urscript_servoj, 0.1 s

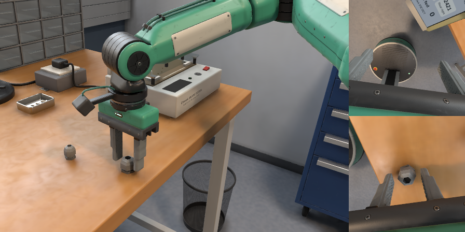R joints 38 104 -50 119 93 -74 158, 380 -550 27, 0 0 -100, 65 -76 1, 45. L joints 104 6 -75 76 -79 109 -106, 575 -63 281, 0 0 -100, 0 -100 0, 110. Torso joints 555. Camera 444 3 403, -24 -86 -45, -97 24 6
servoj([0.6583, 1.8079, -0.8804, 2.0744, 1.6294, -1.2952, 2.7625]) # right
rq_move(150) # right
servoj([1.8221, 0.1000, -1.3175, 1.3305, -1.3844, 1.8939, -1.8486]) # left
rq_move(0) # left
set_torso([0.555])

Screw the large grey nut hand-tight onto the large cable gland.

servoj([0.6886, 1.8493, -0.8361, 2.1009, 1.6868, -1.3496, 2.6957]) # right
servoj([1.8217, 0.1013, -1.3173, 1.3331, -1.3843, 1.8936, -1.8473]) # left
